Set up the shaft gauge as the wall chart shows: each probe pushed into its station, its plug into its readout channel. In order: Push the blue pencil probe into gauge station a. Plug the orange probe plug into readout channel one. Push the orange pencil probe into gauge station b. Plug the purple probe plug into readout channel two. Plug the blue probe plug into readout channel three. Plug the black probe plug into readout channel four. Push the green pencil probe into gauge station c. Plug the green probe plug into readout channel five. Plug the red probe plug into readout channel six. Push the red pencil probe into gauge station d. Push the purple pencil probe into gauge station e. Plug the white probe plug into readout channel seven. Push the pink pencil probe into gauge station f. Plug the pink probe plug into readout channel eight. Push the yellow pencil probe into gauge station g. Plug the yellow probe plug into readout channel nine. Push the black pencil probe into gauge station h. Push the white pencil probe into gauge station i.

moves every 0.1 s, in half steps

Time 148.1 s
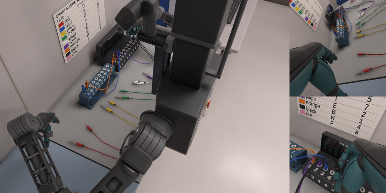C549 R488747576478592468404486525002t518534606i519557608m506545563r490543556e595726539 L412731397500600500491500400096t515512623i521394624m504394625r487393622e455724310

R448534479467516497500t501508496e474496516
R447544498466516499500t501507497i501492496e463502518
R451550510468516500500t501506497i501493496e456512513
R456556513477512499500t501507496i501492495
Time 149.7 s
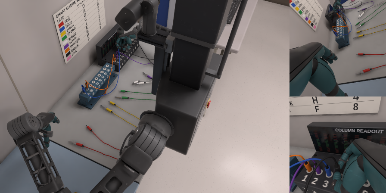C549 R471767575473578444409499542002t518534606i519557608m506545564r490543556e579732541 L412731397500600500491500400096t515512623i521394624m504394625r487393622e454724310

hold
hold
hold
hold
R497500503
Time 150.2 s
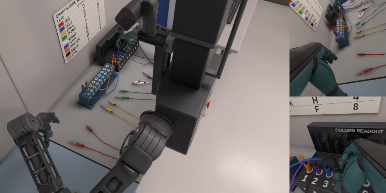C549 R471767575473578444409499542002t518534606i519557608m506545564r490543556e579732541 L412731397500600500491500400096t515512623i521394624m504394625r487393622e454724310

R496502505497500501500
R494502504
R497502503
R497502501
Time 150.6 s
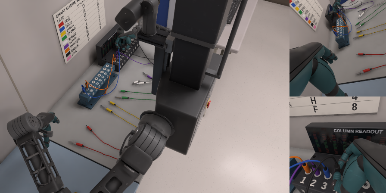C549 R470767576473577443409499542002t518534606i519557608m506545564r490543556e577732542 L412731397500600500491500400096t515512623i521394624m504394625r487393622e454724310

hold
R500504500
R500506500
R500506500
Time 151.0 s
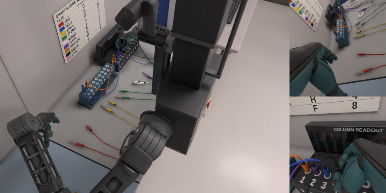C549 R469768576473577443409499542002t518534606i519557608m506545564r490543556e577733541 L412731397500600500491500400096t515512623i521394624m504394625r487393622e454724310

R500504500
R500504500
R500506500
R500510500
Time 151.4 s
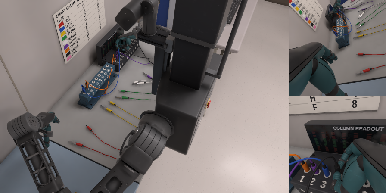C549 R469769576473577443409499543002t518534606i519557608m506545564r490543556e577733541 L412731397500600500491500400096t515512623i521394624m504394625r487393622e454724310

R500510500
R500510500t499504498
R501498498t499505498i501493497
Rm500500499
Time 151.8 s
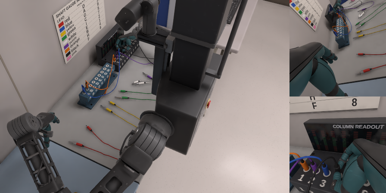C549 R470770576473577443409499542002t517534607i519557608m506545564r490543556e577733541 L412731397500600500491500400096t515512623i521394624m504394625r487393622e454724310

hold
hold
hold
hold
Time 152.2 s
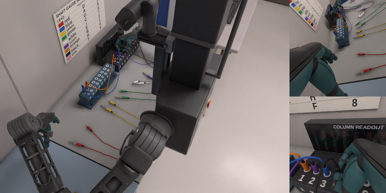C549 R470770576473577443409499542002t517534607i519557609m506545563r490543556e577733541 L412731397500600500491500400096t515512623i521394624m504394625r487393622e454724310

Rt501507496i501493495
Ri501492495
Rt501508496i502491494
Rt501509496
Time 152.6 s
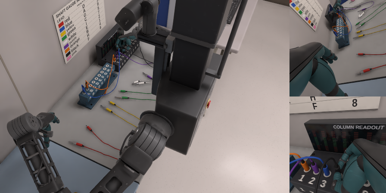C549 R470770576473577443409499542002t517534607i519557608m506545563r490543556e577733541 L412731397500600500491500400096t515512623i521394624m504394625r487393622e454724310

R499500502t502512493i503488492
R499506502t503516491i503485490
R500510500t502515492i503486491
R501514498t501513493i503487493
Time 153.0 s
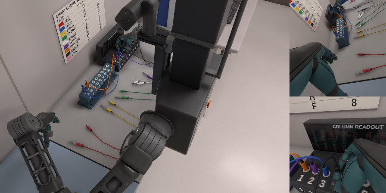C549 R470770577472577443410499543002t518533607i519557608m506545563r490543556e577734541 L412731397500600500491500400096t515512623i521394624m504394625r487393622e454724310

R501518498t501515492i503486492
R501520496t501517491i503485491
R502522494t501517490i504484490
R502524494
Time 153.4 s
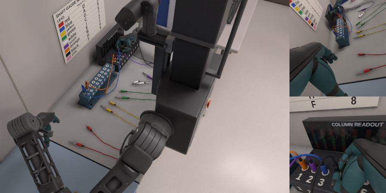C549 R470772577472577443410499543002t519533607i519556608m506545563r490543556e577734540 L412731397500600500491500400096t515512623i521394624m504394625r487393622e454724310

R502524494
hold
hold
R502516494498500499500
hold
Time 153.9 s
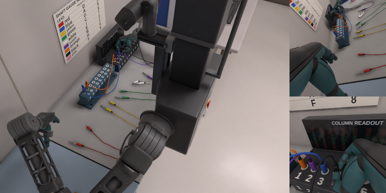C549 R470773577472577443410498543002t519533607i519556608m506545563r490543556e577735540 L412731397500600500491500400096t515512623i521394624m504394625r487393622e455724310

hold
Rt500511495i502490495
Rt500502499i500498499
Rt500498500i500502500
Rt500496500i500504500
Rt500493500i499510500m500500502r500499502
Rt498493501m500499506r500499504
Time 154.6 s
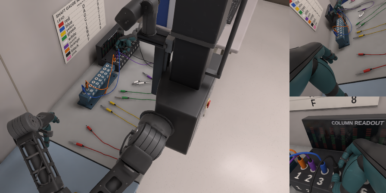C549 R470773577472578444410498543009t520529607i518561608m506545563r490542555e577735540 L412731397500600500491500400096t515512623i521394624m504394625r487393622e454724310

Rt498498500r500498510
Rt498501500m500500506r500499511
R504510500m500500506r500500510
R508498512r500500507
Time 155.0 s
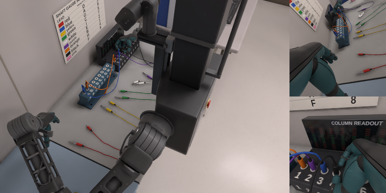C549 R470773577471578444410498543013t517527607i518566608m506544571r490539565e577735540 L412731397500600500491500400096t515512623i521394624m504394625r487393622e454724310

R516480524r500502507
R525456534497498501500m500500501
R531440530505494504500r500501499
R532438513513484510500r500500496
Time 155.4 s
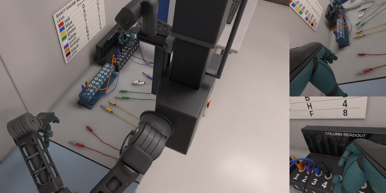C549 R476762584472579445408495539012t517527607i518566608m506543574r490541569e578731542 L412731397500600500491500400096t515512623i521394624m504394625r487393622e454724310

R530442495521478513500r500499496
R530442490522476515500
R530442484522476515500r500500499
R527446474522476515500
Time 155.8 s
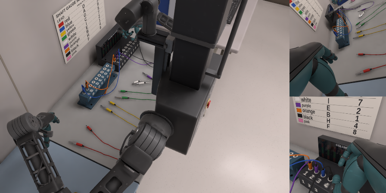C549 R482750581472585455404479520012t517527607i518566608m506543574r490540566e585728542 L412731397500600500491500400096t515512623i521394624m504394625r487393622e454724310

R522456461522476515500
R512470449522476515500
R504484437522476515500
R497498432522476515500
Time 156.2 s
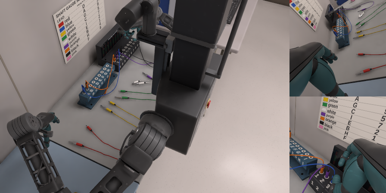C549 R484744571470588464405468501012t517527607i518566608m506543574r490540566e590731538 L412731397500600500491500400096t515512623i521394624m504394625r487393622e454724310

R492506432521476517500
R490508434521476517500e511524477
R490510434522478515500
R490510434524478516500
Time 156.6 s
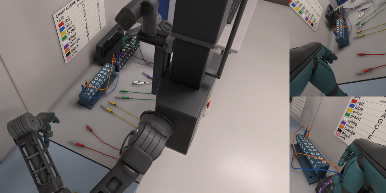C549 R482746555464590475413458476012t517527607i518566608m506543574r490540566e593737532 L412731397500600500491500400096t515512623i521394624m504394625r487393622e454724310

R490510434524476516500
R491510432522476515500
R492508434522476515500
R492510434522476515500
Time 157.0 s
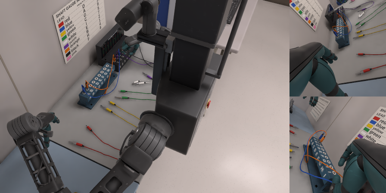C549 R480748541457589484424455453012t517527607i518566608m506543574r490540566e594742527 L412731397500600500491500400096t515512623i521394624m504394625r487393622e454724310

R492512434522476515500
R490510434522476515500
R490510434522476515500
R492510434521476517500
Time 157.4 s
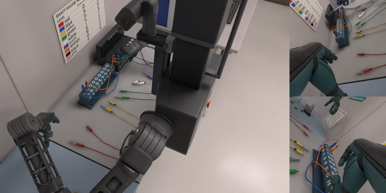C549 R477750528450586490438457435012t517527607i518566608m506543574r490540566e594746523 L412731397500600500491500400096t515512623i521394624m504394625r487393622e454724310

R494510435524476516500
R492510434524476516500
R492510434522476515500e502504494
R492510434522478515500e501502496
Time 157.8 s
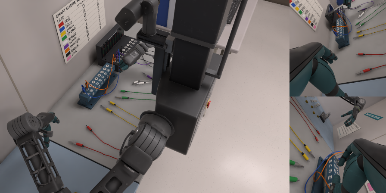C549 R475753512441580496458465416012t517527607i518566608m506543574r490540566e595748520 L412731397500600500491500400096t515512623i521394624m504394625r487393622e454724310

R493514437522478515500
R494520439522476515500
R495530442524476516500
R498540450523476518500
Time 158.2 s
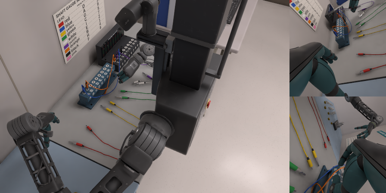C549 R473757500433574499475476406012t517527607i518566608m506543574r490540566e595749519 L412731397500600500491500400096t515512623i521394624m504394625r487393622e454724310

R505552461522476515500
R508560475522476515500
R509560484520478514500
R506556490519480512500
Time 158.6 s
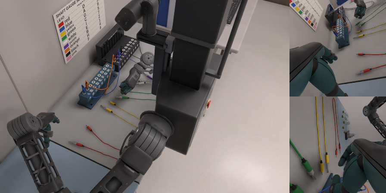C549 R474769494425566498494490401012t517527607i518566608m506543574r490540566e597750516 L412731397500600500491500400096t515512623i521394624m504394625r487393622e454724310

R507548494517484511500
R506536496513488510500
R506524496509492506500
R503512499504496501500
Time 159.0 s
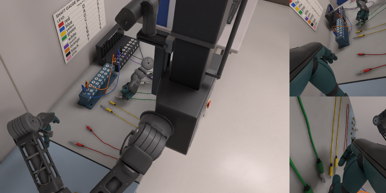C549 R475777493421561497504501400012t517527607i518566608m506543574r490540566e598750514 L412731397500600500491500400096t515512623i521394624m504394625r487393622e454724310

hold
hold
hold
R499506502500506500500
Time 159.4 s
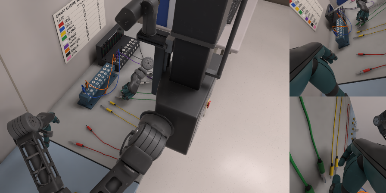C549 R475778493421561497504501400012t517527607i518566608m506543574r490540566e598750515 L412731397500600500491500400096t515512623i521394624m504394625r487393622e454724310

R501512503500512500500
R501518503500514500500
R501522503500514500500
R501528503500510500500
